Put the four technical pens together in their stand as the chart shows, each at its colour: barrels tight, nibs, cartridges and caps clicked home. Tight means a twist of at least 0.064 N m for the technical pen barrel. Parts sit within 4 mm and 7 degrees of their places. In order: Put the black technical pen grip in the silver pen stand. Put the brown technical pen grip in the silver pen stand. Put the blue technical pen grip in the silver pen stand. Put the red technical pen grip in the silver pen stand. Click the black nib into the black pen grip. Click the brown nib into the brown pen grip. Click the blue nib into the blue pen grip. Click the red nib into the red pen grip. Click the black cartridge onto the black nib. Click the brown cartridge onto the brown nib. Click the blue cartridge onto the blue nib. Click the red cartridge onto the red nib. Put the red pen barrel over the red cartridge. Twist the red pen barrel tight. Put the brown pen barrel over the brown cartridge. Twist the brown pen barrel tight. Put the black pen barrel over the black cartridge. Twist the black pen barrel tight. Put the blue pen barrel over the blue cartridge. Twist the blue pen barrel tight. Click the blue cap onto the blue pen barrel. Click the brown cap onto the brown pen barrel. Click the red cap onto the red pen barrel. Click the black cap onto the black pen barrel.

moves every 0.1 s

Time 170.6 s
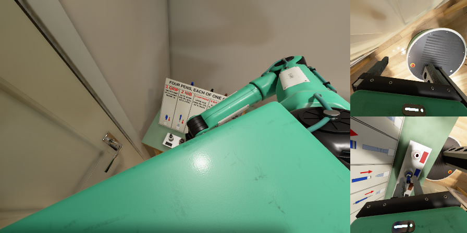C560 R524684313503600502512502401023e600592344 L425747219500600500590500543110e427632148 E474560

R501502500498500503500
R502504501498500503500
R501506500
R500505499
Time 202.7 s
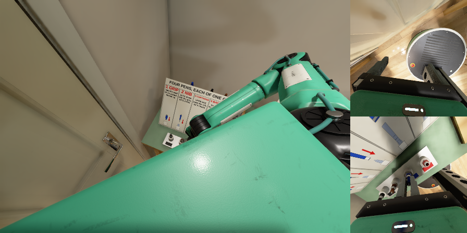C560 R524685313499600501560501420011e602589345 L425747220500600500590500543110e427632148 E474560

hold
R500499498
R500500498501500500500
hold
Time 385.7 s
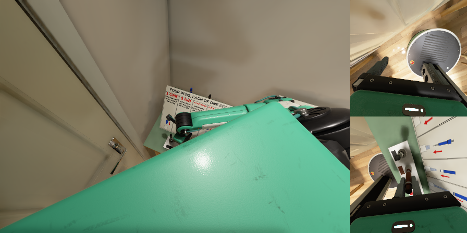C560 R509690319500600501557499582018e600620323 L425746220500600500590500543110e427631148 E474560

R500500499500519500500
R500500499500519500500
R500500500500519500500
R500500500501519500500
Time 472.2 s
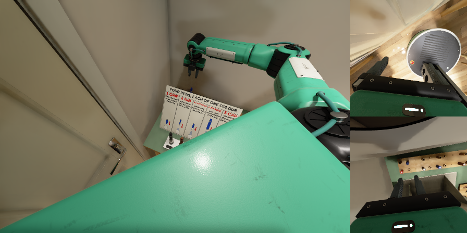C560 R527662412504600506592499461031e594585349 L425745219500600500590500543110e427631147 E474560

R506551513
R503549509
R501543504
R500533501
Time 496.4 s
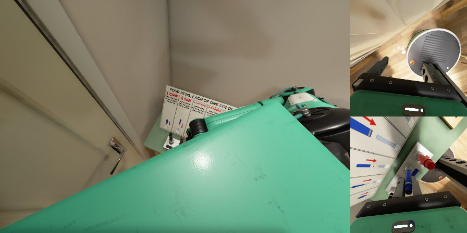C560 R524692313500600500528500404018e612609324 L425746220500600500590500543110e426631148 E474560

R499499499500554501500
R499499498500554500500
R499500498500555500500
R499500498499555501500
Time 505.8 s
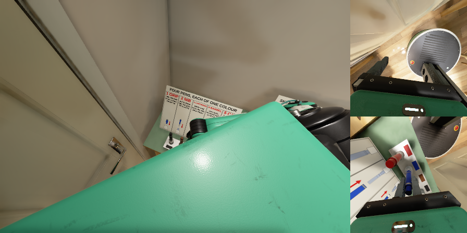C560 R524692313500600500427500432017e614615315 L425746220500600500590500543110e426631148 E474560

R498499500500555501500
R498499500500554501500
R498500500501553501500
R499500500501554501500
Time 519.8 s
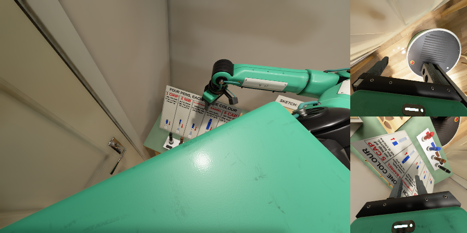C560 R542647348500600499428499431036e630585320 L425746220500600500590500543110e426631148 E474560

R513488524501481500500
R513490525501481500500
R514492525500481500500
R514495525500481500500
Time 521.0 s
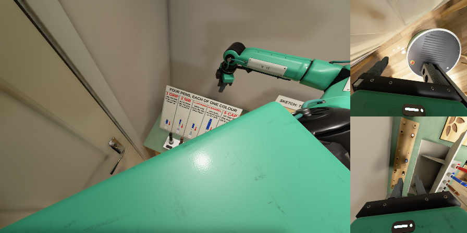C560 R562653381499600499499499400032e631580321 L425746220500600500590500543110e426631148 E474560

R508550511501491500500
R504554503
R501555499
R499556498
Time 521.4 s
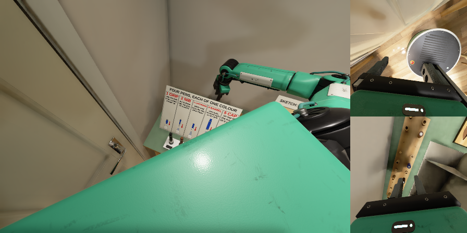C560 R564679384499600499507499400032e626590322 L425746219500600500590500543110e426631148 E474560

R499556499
R500550499500499499500
R500540499
R499527499501500500500
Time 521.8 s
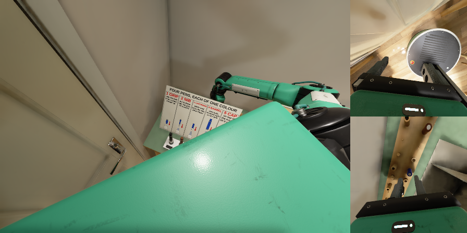C560 R564699384500600499508499400032e619601322 L425746219500600500590500543110e426631148 E474560

R499518498
R499510498
R499506498
R499502499
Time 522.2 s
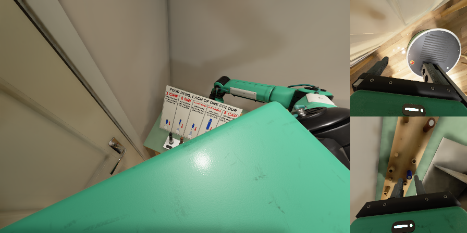C560 R564704384500600500507500400032e617605322 L425746219500600500590500543110e426631148 E474560

hold
hold
hold
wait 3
Re500493506
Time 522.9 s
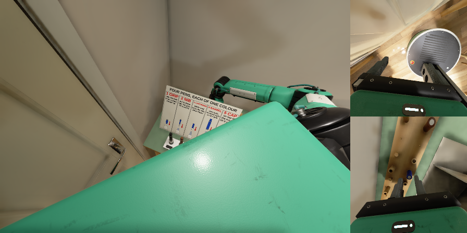C560 R564704384500600500507500400032e617605322 L425746219500600500590500543110e426631148 E474560

Re500486511
Re500483514
Re499483514
Re498483514
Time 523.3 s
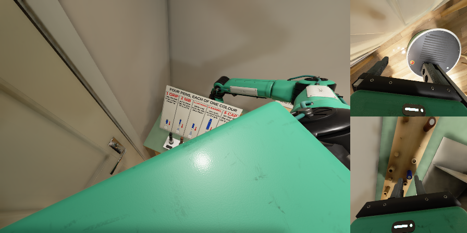C560 R564703384500600500507500400032e617598327 L425746219500600500590500543110e426631148 E474560

Re497483513
Re496484513
Re496485513
Re495485513
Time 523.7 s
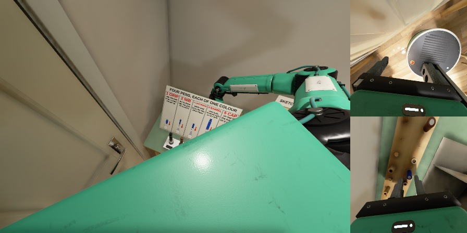C560 R564704384500600500507500400032e616592332 L425746219500600500590500543110e426631148 E474560

Re495486512
hold
hold
hold
R500503498
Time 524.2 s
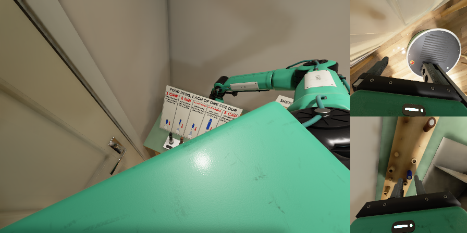C560 R564703384500600500507500400032e615588335 L425746219500600500590500543110e426631148 E474560

R500507497
R499510497
R499512498
R499513498
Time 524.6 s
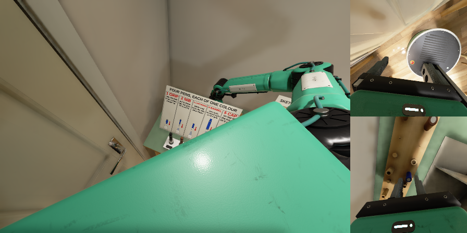C560 R564708384500600500507500400032e613590335 L425746219500600500590500543110e426631148 E474560

R500513497
R500510498
R499507499
R499504500
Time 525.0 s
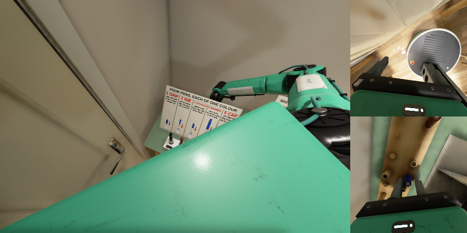C560 R564713383500600500507500400032e611593335 L425746219500600500590500543110e426631148 E474560

R500502499
hold
hold
R500499499500500500469
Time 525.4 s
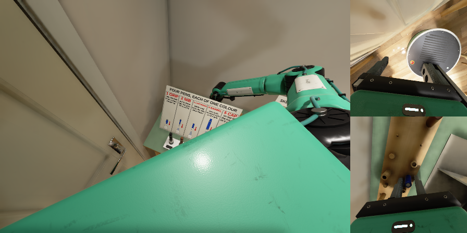C560 R564713383500600500507500400032e611594335 L425746219500600500590500543110e426631148 E474560

hold
hold
hold
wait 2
R500495499
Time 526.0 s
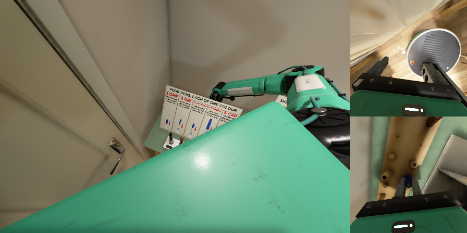C560 R564714383500600500507500400017e611594335 L425746219500600500590500543110e426631148 E474560

R500490499
R500483499e505488502
R500477499
R499470500
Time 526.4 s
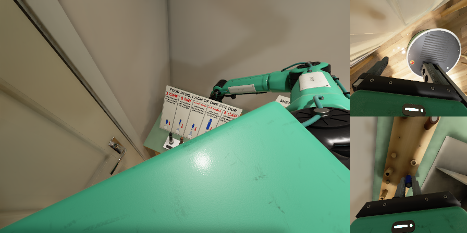C560 R564708383500600500507500400017e613590336 L425746219500600500590500543110e426631148 E474560

R499463500
R499453501
R500446502
R500443501
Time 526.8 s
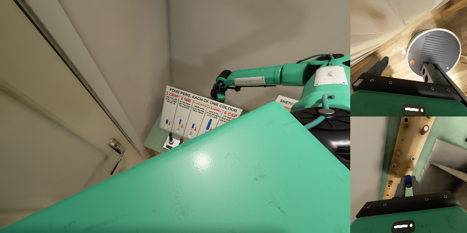C560 R564689384500600500507500400017e620580333 L425746219500600500590500543110e426631148 E474560

R499442501
R498442499
R497443497
R494444492
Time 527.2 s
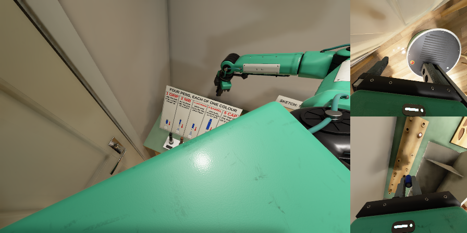C560 R563666384500600500507500400017e627570329 L425746219500600500590500543110e426631148 E474560

R491446486
R485451476
R480457468
R476469460499499499500
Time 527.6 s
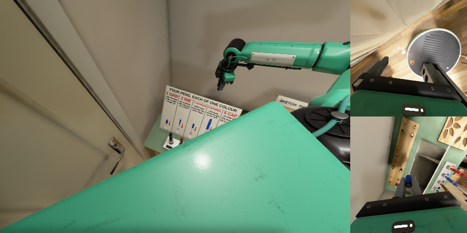C560 R558645376500600500507500400017e632564325 L425746219500600500590500543110e426631148 E474560

R473481456
R471497453499499500500
R472508453e494504507
R474518455500499500500
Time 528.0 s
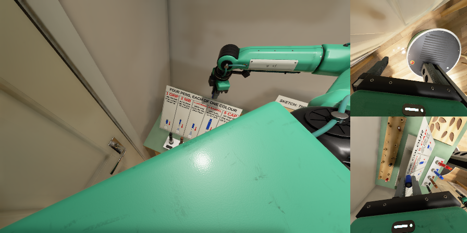C560 R546643357500600499509499400017e631565326 L425746220500600500590500543110e426631148 E474560

R477524458500499500500
R478530457500498501500
R478530459
R477530458500499500500
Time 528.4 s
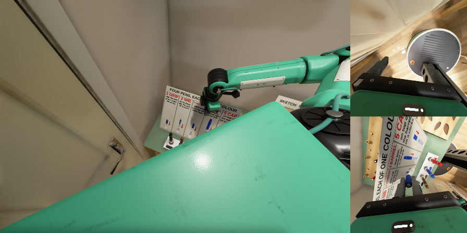C560 R537654340500600500511500401017e625573331 L425746220500600500590500543110e426632148 E474560

R476529456e476528515
R477524452500499500500e475529514
R479519452e476529510
R484517459e479528506
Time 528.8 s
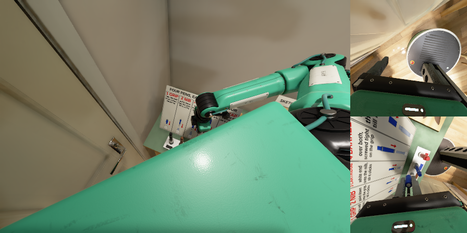C560 R528664324500600500512500401017e615585336 L425746220500600500590500543110e427631148 E474560

R489517470
R494516483
R497514491
R499510496500499500500
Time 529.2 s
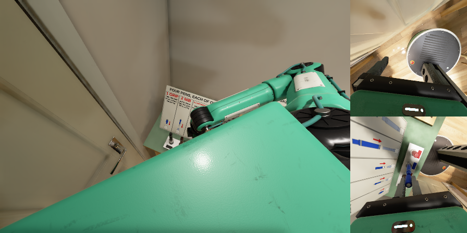C560 R524672313500600500512500401017e610592337 L425746220500600500590500543110e427631148 E474560

R500506498
R500502499
hold
hold
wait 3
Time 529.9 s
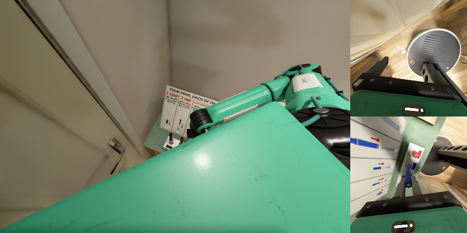C560 R524674313500600500513500401017e609593337 L425746220500600500590500543110e427631148 E474560

R500501499
R500502499
R500503499
R500503499
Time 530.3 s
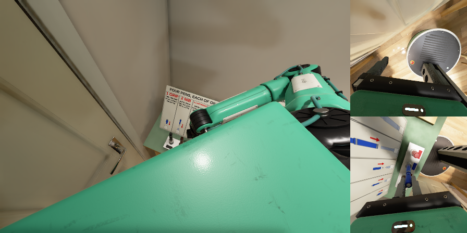C560 R524675313500600500513500401017e609594337 L425746220500600500590500543110e427631148 E474560

R501503499
R501503499
R500502499
R500501499
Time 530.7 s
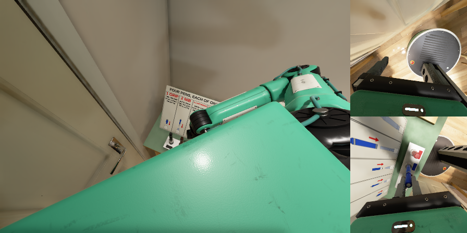C560 R524676313500600500513500401017e609594337 L425746220500600500590500543110e426631148 E474560

R500501499
R500502499
R500504499
R500504499
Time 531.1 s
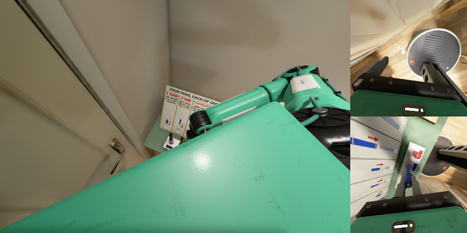C560 R524678313500600500513500401017e609595337 L425746220500600500590500543110e427631148 E474560

R500504499
R500503499
R500503499
R500503499
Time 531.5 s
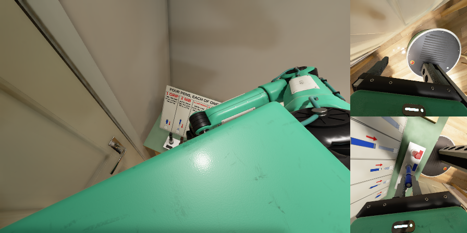C560 R524679313500600500513500401017e608596336 L425746220500600500590500543110e427631148 E474560

R500502499
R500502499
R501502498
R501502498
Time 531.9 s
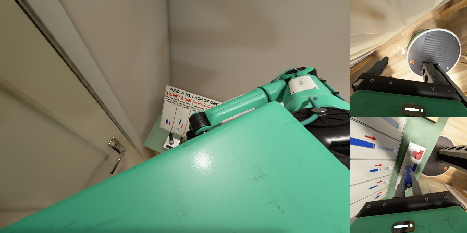C560 R524680313500600500513499401017e608596336 L425746220500600500590500543110e427631148 E474560

R500502499
R500503499
R499504500
R500499499
hold
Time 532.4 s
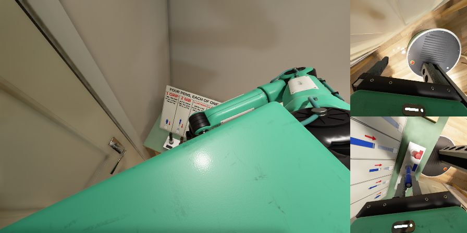C560 R523680313501600500513500401017e608596337 L425746220500600500590500543110e427631148 E474560

hold
R500500499
hold
hold
R500500499500500500517
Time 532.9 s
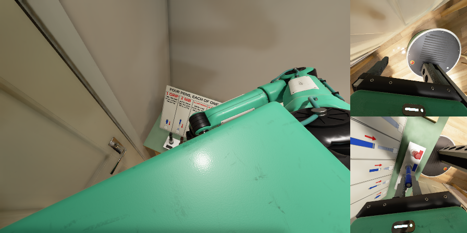C560 R524680313500600500513500401017e608596336 L425746220500600500590500543110e427631148 E474560

hold
R500499499
hold
R500498499
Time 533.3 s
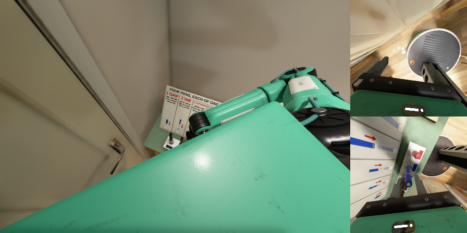C560 R523680313500600499513499401034e608596336 L425746220500600500590500543110e427631148 E474560

R500494499
R500488499
R501479500
R504471502500500500503
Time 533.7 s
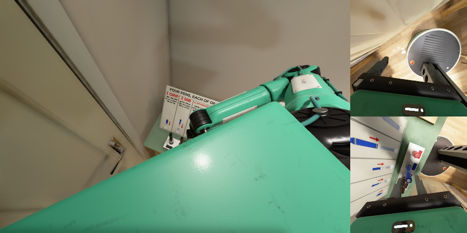C560 R524674313500600500513499401034e609594336 L425746220500600500590500543110e427631148 E474560

R512466511
R522463521500501500495
R529466530
R533470534500501500495
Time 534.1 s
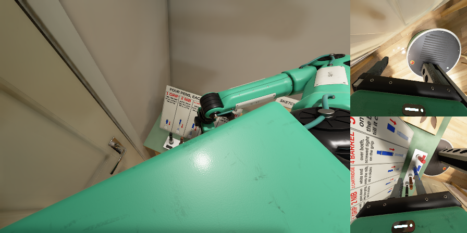C560 R533660323500600500512500401031e620581333 L425746220500600500590500543110e426631148 E474560

R534473535
R534475534
R534478533500501500500
R535479535
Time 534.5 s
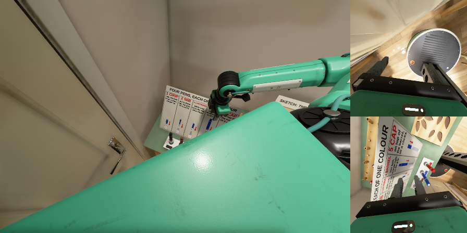C560 R546651336500600499511499401031e633566323 L425746220500600500590500543110e426631148 E474560

R536481535500501500500
R537483536
R538488534500501500500
R539493533
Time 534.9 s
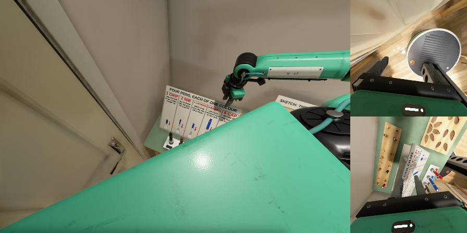C560 R564644353499600499509499400031e640558313 L425746220500600500590500543110e426631148 E474560

R541499531501501500500
R543505530501501499500
R543513527500501499500
R542520524500501500500
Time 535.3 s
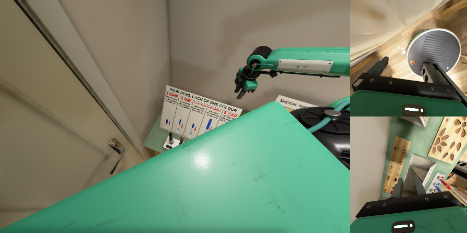C560 R582648366499600499508499400031e643554308 L425746220500600500590500543110e426631148 E474560

R538529519
R532537513
R522544506
R513549500501501499500
